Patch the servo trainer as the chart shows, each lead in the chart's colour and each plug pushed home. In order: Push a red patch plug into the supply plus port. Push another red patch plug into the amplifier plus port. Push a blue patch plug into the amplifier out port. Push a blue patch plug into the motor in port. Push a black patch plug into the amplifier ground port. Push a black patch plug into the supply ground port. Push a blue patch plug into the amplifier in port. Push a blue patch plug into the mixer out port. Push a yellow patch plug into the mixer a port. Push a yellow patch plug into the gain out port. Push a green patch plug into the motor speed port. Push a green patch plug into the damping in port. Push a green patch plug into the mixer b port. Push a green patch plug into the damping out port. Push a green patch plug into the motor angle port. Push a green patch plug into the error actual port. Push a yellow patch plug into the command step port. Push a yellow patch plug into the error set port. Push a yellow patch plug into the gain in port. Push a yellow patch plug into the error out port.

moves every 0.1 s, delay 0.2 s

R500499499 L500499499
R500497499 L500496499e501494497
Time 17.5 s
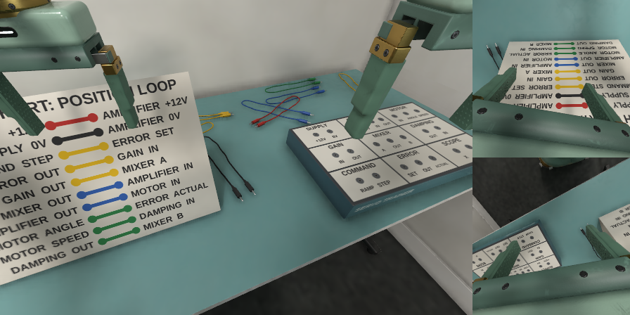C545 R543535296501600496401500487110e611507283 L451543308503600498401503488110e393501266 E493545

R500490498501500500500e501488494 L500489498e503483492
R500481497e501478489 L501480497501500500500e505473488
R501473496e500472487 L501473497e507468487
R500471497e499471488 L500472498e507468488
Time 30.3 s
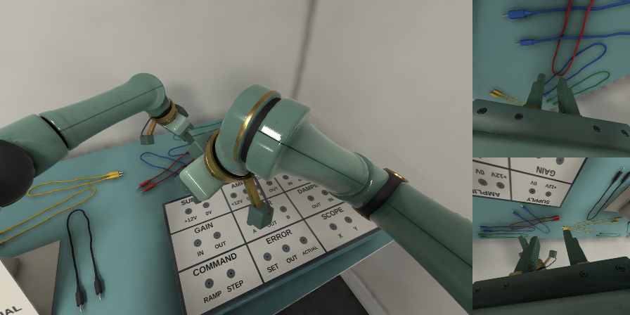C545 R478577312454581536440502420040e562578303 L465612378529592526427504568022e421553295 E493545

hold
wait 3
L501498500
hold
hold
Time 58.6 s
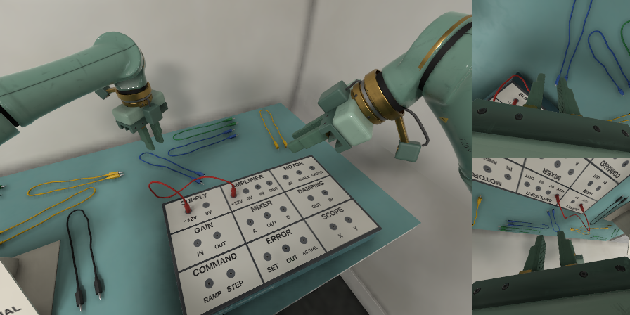C545 R528565323448581527455502411021e611569287 L447597356499600497542503591022e410544292 E493545

R519496498 L493529503500488501500
R513497498 L496521501500492501500
L499511500501495501500
R502499499 L500504499501498500500
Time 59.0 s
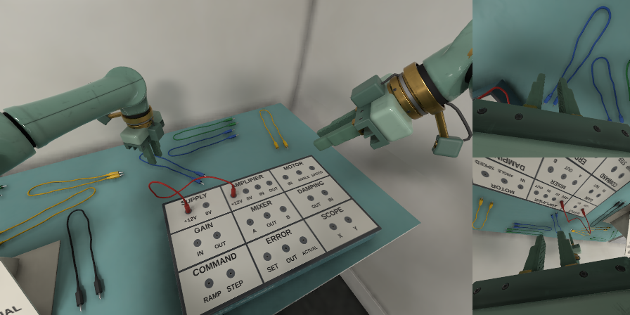C545 R538563322449582526456501410021e617567281 L443612358497600497521504598022e412550292 E493545

hold
hold
hold
B503500500
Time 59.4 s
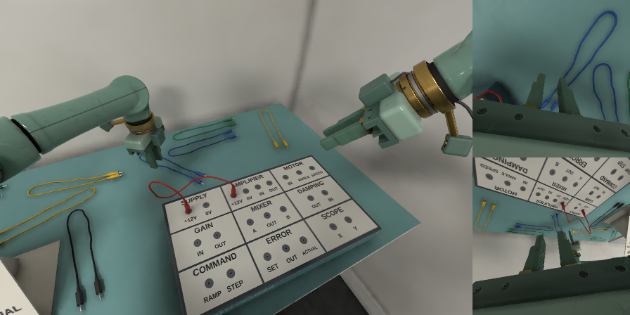C545 R539563322449582526456501410021e618567281 L443614358497600498519503598022e411551292 E493545

B507501500
B512502500
B515502500
B518502500
B519503500
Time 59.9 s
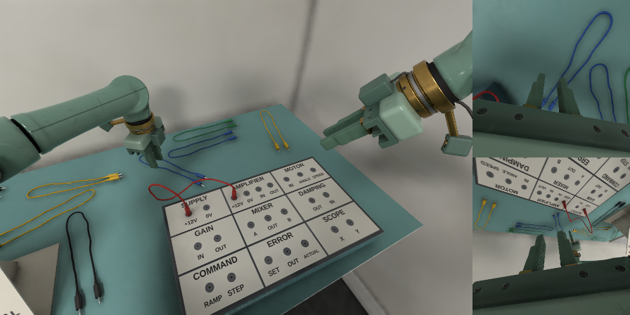C545 R539562322449582526456501410021e618567282 L443613358497600498519503598022e411551293 E493545

B518503500
B515502500
B512502500
B508501499
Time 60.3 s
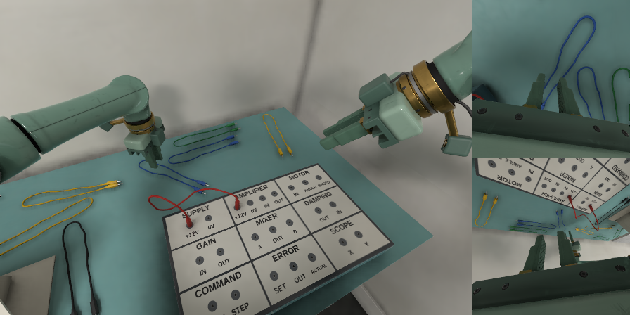C545 R539563322449582526456501410021e618567282 L443614358497600498519503598022e411551293 E493545

hold
hold
hold
hold
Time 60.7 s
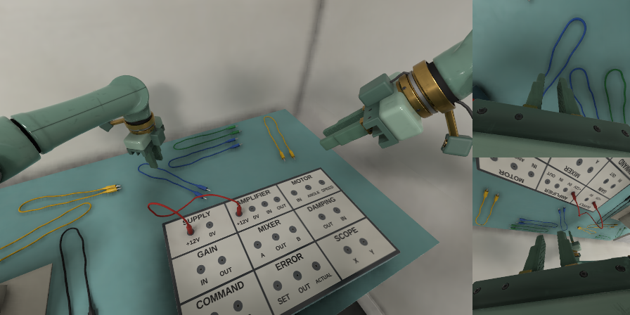C545 R538563322449582526456501410021e618567281 L443614358497600498519503598022e411551292 E493545

hold
hold
hold
L501510498500501500500
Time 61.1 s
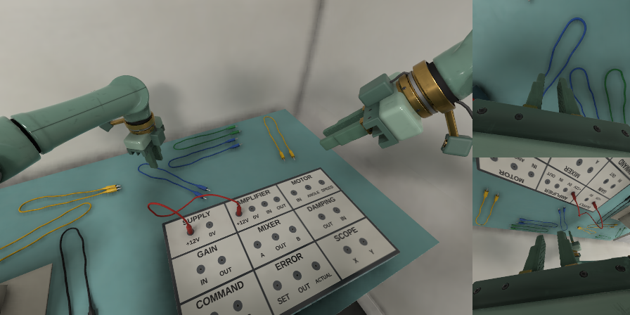C545 R538563322449582526456501410021e618567281 L443613358497600498519503598022e411551292 E493545

L501522498500502500500
L501530497500503500500
L500532497500503500500
L500528498
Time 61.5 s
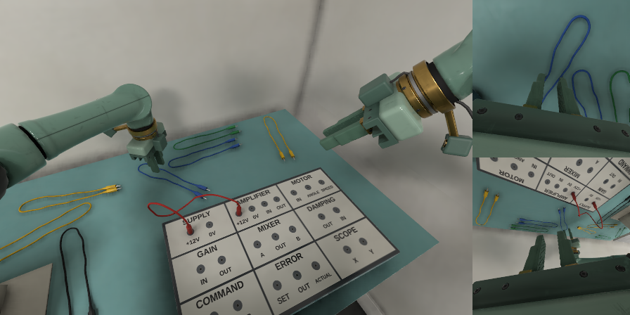C545 R538563322449582526456501410021e618567281 L443623357497600497522503597022e412555292 E493545

L500521499501501500500
L500514500
L500509500
hold
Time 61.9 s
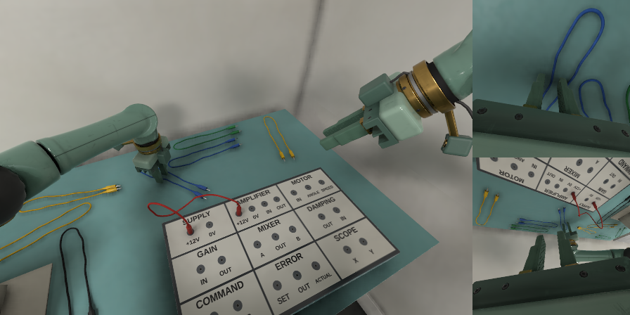C545 R538562322449582526456501410021e618567281 L443631357497600498524503597022e414560291 E493545

hold
L500501500
hold
L500501500500500500478
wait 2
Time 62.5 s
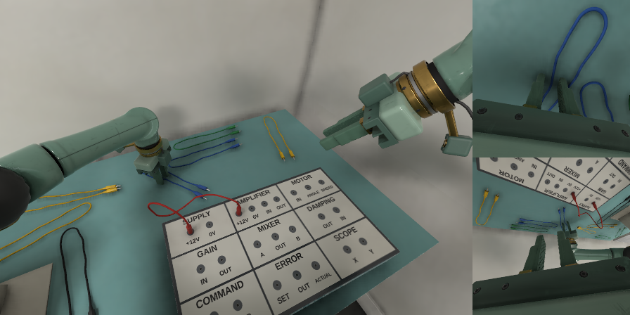C545 R538563322449582526456501410021e618567281 L443632357497600498524503597007e415561292 E493545

hold
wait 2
R498500501500500500519 L502487500500501500500
R496500501 L504471500501502501500
R495499501 L503454501501503501500
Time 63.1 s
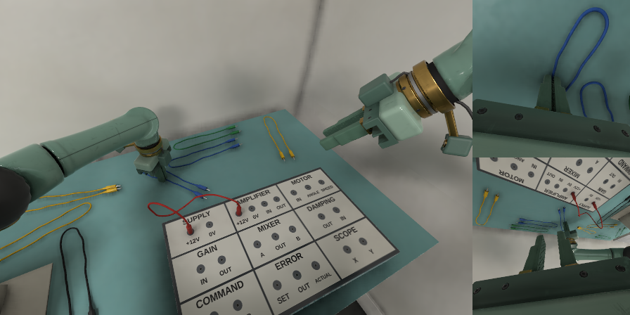C545 R538563322449582526456501410033e618567281 L444630357497600498524503597002e414560292 E493545

R495499501 L501446499501504501500e489470502
R494500502 L504442498502505501500e490467502
R493500502 L508442497502506502500e494467501
R493500502 L511441497502507502500
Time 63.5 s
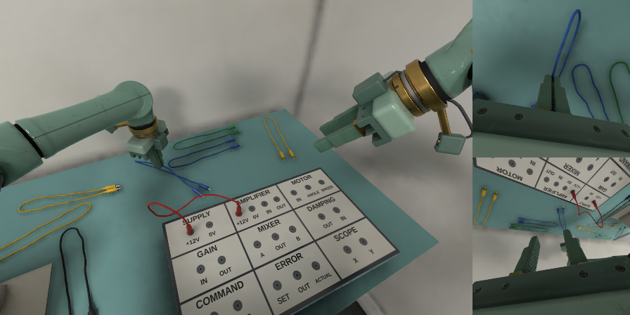C545 R536562323449582526456501410040e616567283 L445609357495600501529500596002e409549292 E493545

R493500503 L511441498503508502500
R493500503 L510440496504509502500
R493499502 L510440493504510502500
R494499501 L512442492504511502500
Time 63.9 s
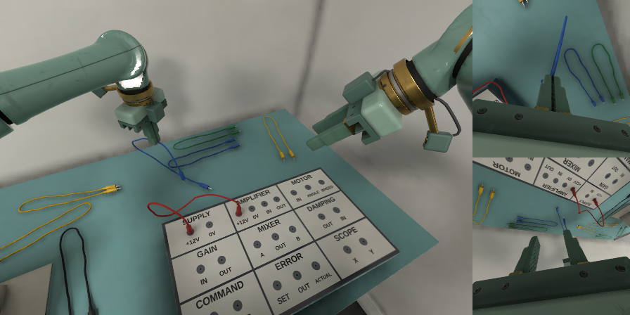C545 R533563325449582526456501410040e613567286 L450582355493599508542496591002e409536292 E493545

R494500502 L514445493505512503500
R494501503 L516444493506513503500
R494500504 L517443492507514502500
R494499503500501501500 L519443492507515502500
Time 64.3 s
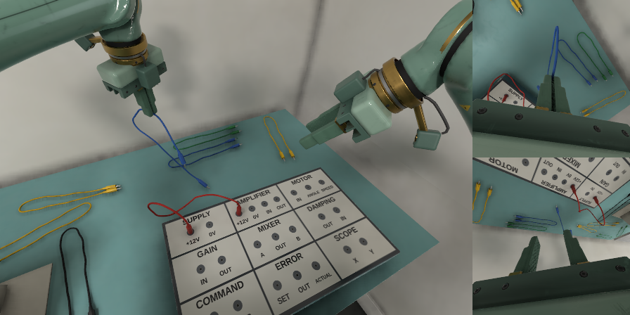C545 R530563326449582526456501410040e611567288 L455561353491598516555492583002e410523290 E493545

R494500502 L520446493507516502500
R494500502 L521446492508517501500
R493499502501500500500 L522447491508517500500
R493499502 L526449489508518500500
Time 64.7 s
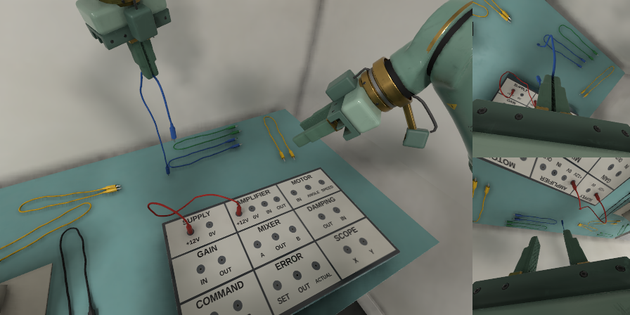C545 R528563327448581526455501411040e609568290 L463538349494596528573485567002e413512288 E493545

R493499503 L531452488508518500500
R494500504 L535454487509518499500
R494500504 L536457485509518498500
R494499503 L538461483509518498500
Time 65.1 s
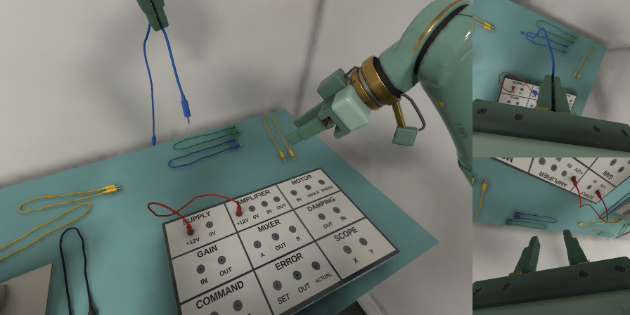C545 R525563329448581527455501411040e606568292 L477516344505591541589477540002e420503287 E493545

R494498502e492502505 L541465482508518498500
R494499502 L545470481508518497500
R494500502 L546474481508518497500
R494500502 L546481483507517497500
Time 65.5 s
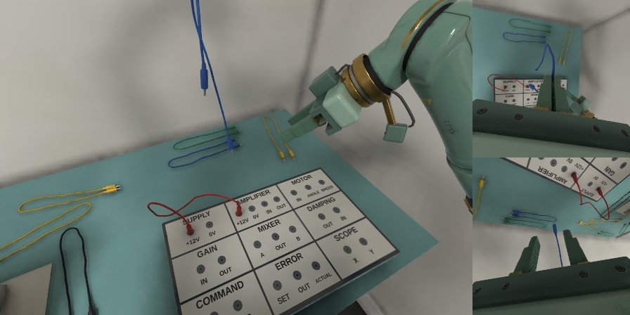C545 R522563331448581527455501411040e603569294 L495502336520585548595471512002e428498286 E493545

R495499502 L543487484506515497500
R497499502 L535492487505512497500
R498499501 L524494489503509497500
L512496493502505498500
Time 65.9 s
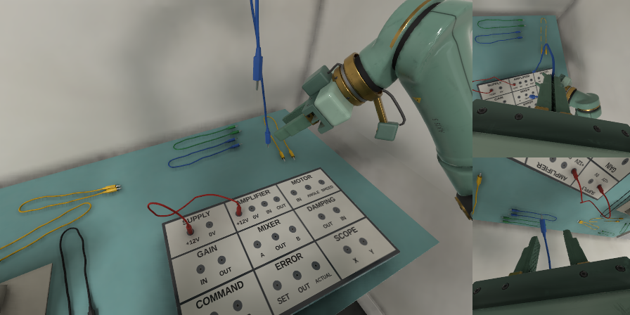C545 R520563332448581527455501411040e601568295 L511497330532581550594468491002e437498286 E493545

L504498497
hold
hold
hold
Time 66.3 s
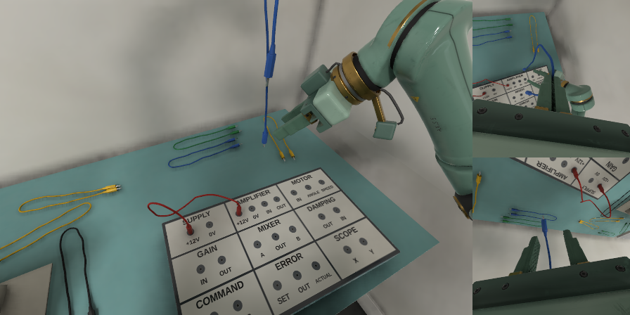C545 R520563332448581527455501411040e601568295 L513496329535580550594467488002e438498287 E493545

hold
hold
hold
hold
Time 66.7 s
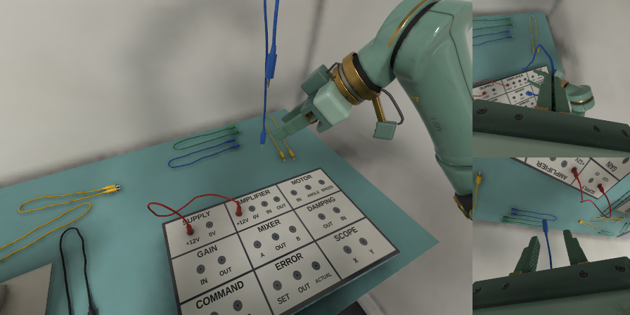C545 R520563332448581527455501411040e601568295 L513496329535580550594467488002e438498287 E493545

hold
hold
hold
hold
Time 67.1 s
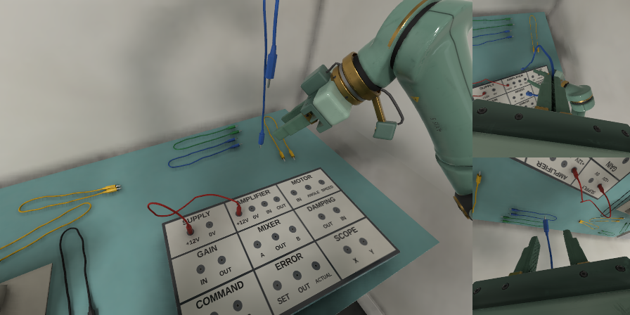C545 R520563332448581527455501411040e601568295 L513496329535580550594467488002e438498287 E493545

hold
hold
hold
hold
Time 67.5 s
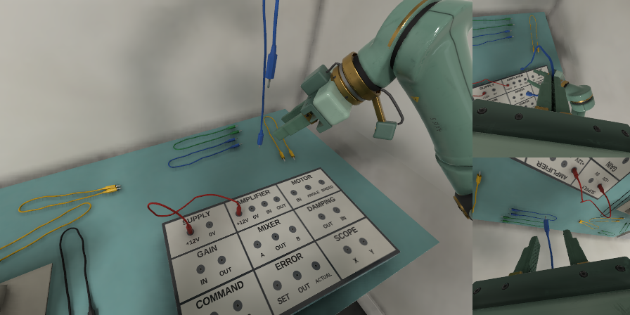C545 R520563332448581527455501411040e601568295 L513496329535580550594467488002e438498287 E493545

hold
hold
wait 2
R494513506
R488526513500500501500
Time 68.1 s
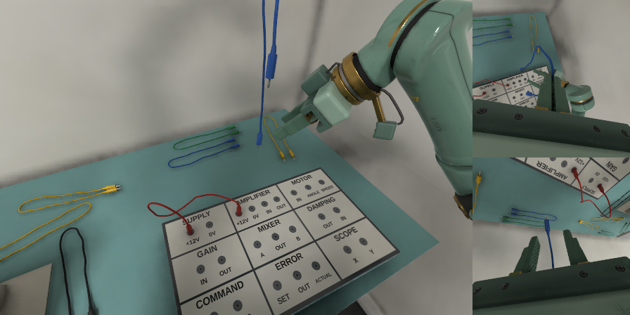C545 R520563332448581527455501411040e601568295 L513496329535580550594467488002e438498287 E493545

R483531517e478529497
R481526516501501501500
R483518513
R487509508
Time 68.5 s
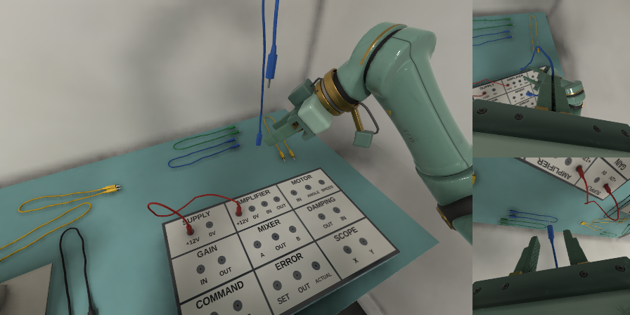C545 R514574338447581527455501411040e593578294 L513496329535580550594467488002e438498287 E493545

R493503504
hold
hold
hold
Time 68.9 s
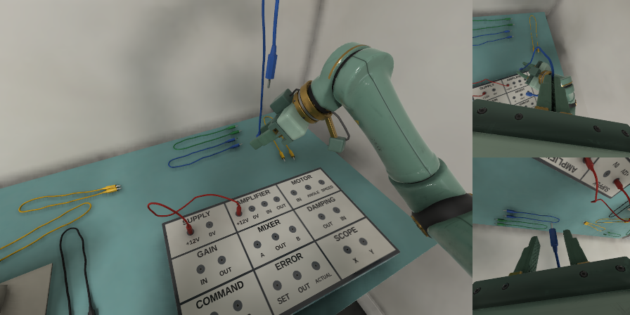C545 R510577340448581528455501411040e590580295 L513496329535580550594467488002e438498287 E493545

R500500500500500500460
hold
hold
R500499499
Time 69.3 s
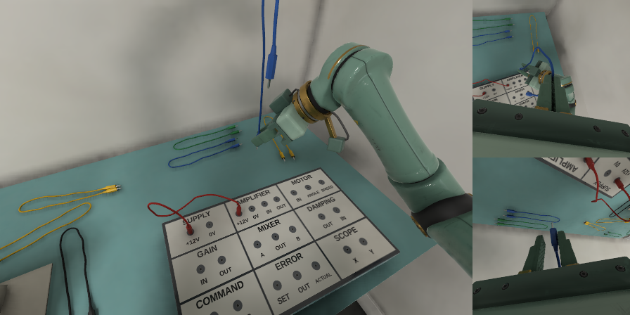C545 R510577341448580528455501411011e590580295 L513496329535580550594467488002e438498287 E493545

hold
hold
hold
R506501493 L507508502498500498500
R513504486 L515518506496499495500
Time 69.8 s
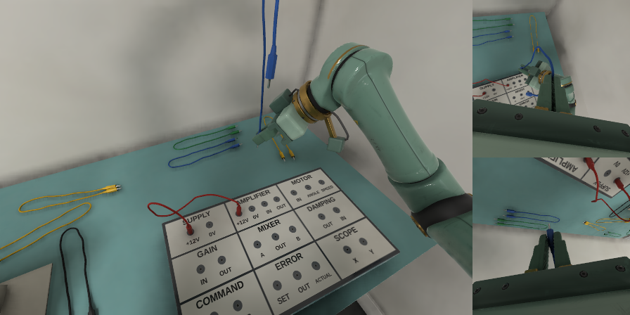C545 R510577341448580528455501411011e590580295 L513496329535580550594467488002e438498287 E493545

R521507481500500499500 L524528510494498492500
R525509478e525506480 L528533511494498491500
R524513477499499499500e523509477 L527538511494497490500
R521518480499499499500 L523542511494497490500
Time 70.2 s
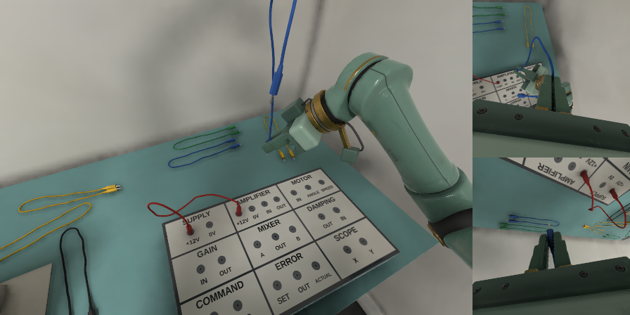C545 R519580332448581528454502411011e598582289 L523509333542579544589456494002e442506291 E493545

R515523485 L517544514494497490500
R509527490499500499500 L511544516495497490500
R504529496e499519480 L506543518496497490500
R500530499e493521481 L503543519496497491500
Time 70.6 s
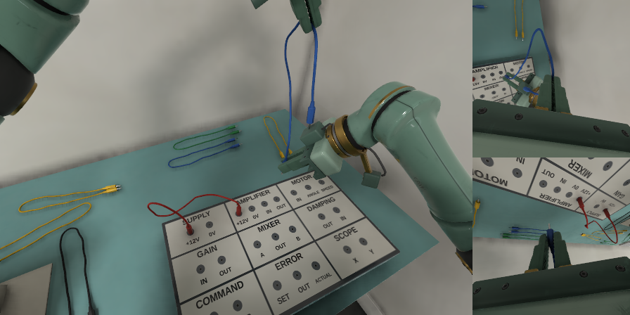C545 R525590327449582527455501411011e605588278 L530527340552576539582443502002e442522297 E493545

R499529500e492520482 L501541516496497491500
R500527499e494517482 L499537512496497491500
R500522499e495514485 L499530508497497493500
R500517498 L500521505498497495500
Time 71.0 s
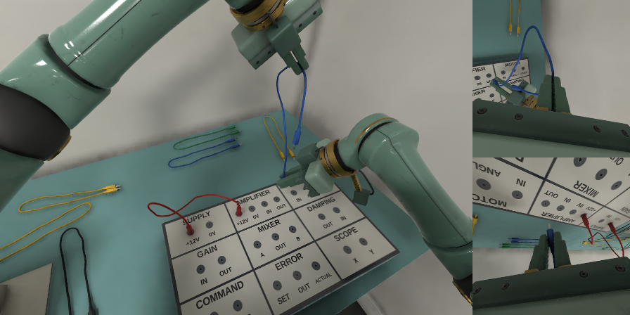C545 R525602327449582527455501411011e602596271 L530544346559571537574433509002e439539299 E493545

R500510498 L501511501499498497500
R500503499
hold
hold
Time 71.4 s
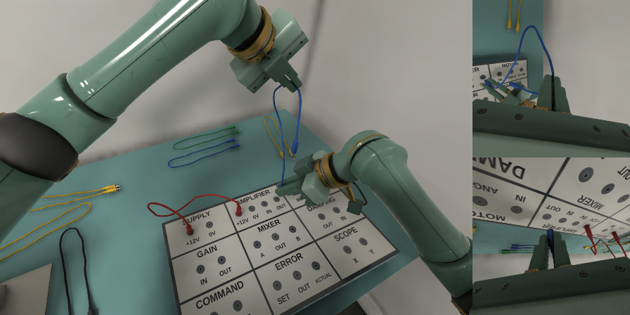C545 R525606326449582527455501411011e601599267 L530548347561570538571431512002e438545299 E493545

hold
hold
hold
hold
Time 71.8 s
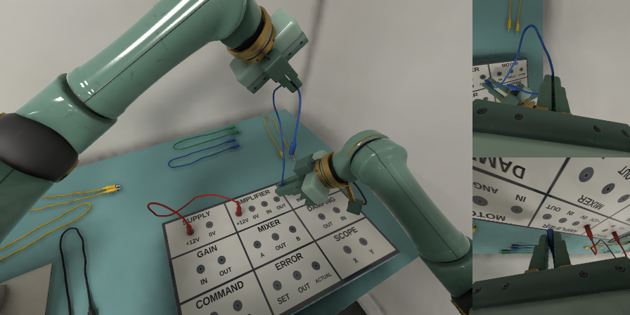C545 R525606326449582527455501411011e601599267 L530548347561570538571431512002e438545299 E493545

hold
hold
hold
hold
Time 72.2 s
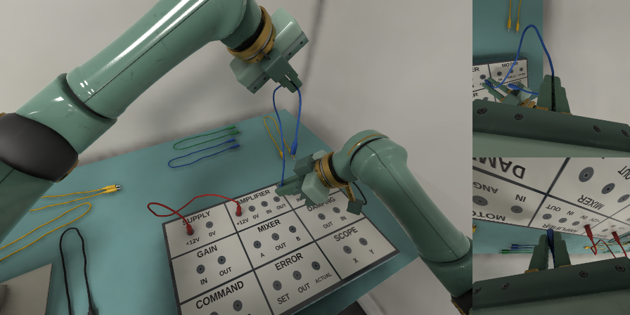C545 R525606326449582527455501411011e601599268 L530548347561570538571431512002e438545299 E493545

hold
hold
R499503501
R499507502
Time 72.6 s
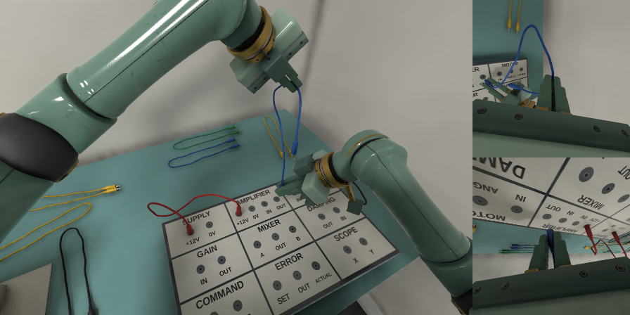C545 R525606326449582527455501411011e601599268 L530548347561570538571431512002e438545299 E493545

R499509501
R500508500
R500507499
R499508499
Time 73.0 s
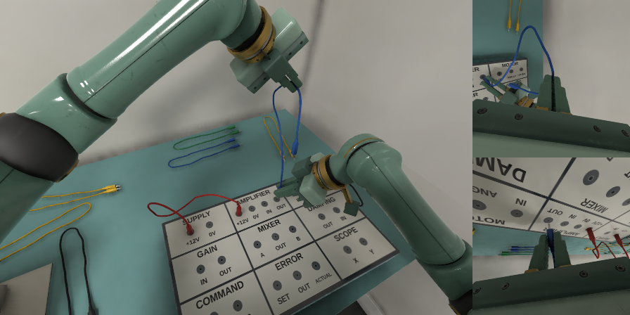C545 R524609327449582527455501411011e600600266 L530548347561570538571431512002e438545299 E493545

R499510499
R499511498
R499510499 L500500500
R499509499
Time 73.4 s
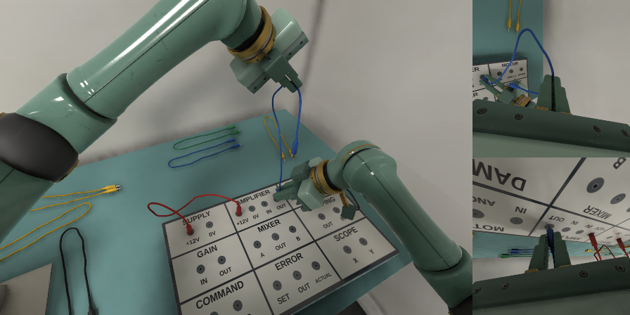C545 R524613327449581528455502411011e599602264 L530548347561570538571431512002e438545299 E493545

hold
hold
R500503499499500499514
R500502499499500499510e497502500
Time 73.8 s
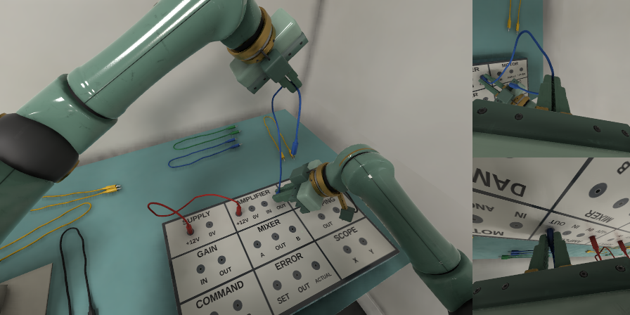C545 R524614327449581528455502411011e599602263 L530548347561570538571431512002e438545299 E493545

hold
hold
hold
hold
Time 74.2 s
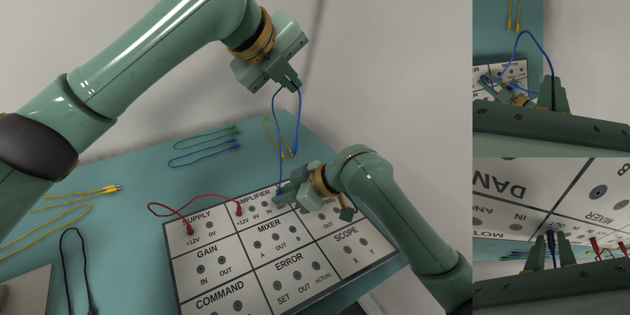C545 R524614327450582527455501411021e598603263 L530548347561570538571431512002e438545299 E493545

hold
hold
R508487495
R516474492
R520462490 L500499499
